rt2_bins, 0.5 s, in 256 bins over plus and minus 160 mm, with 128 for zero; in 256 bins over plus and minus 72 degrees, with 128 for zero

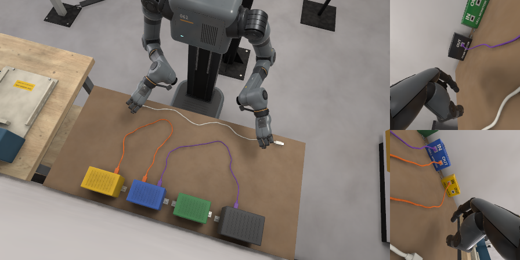R 475 -203 89, 24 -54 -81, 96 2 27, 18, tips 16 23 123, 26 70 125, 6 44 74, -13 40 66. L 439 446 86, 16 60 -79, -96 -10 -27, 17, tips 16 -23 123, 26 -70 125, 6 -43 75, -13 -40 66. Base. Camera 883 188 1085, -36 -7 -93, -31 95 5

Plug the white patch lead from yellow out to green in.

0 88 120 118 129 128 107 209 128 128 128 128 128 128 128 128 128 128 128 128 88 180 119 122 127 146 208 128 128 128 128 128 128 128 128 128 128 128 128 128 128 128
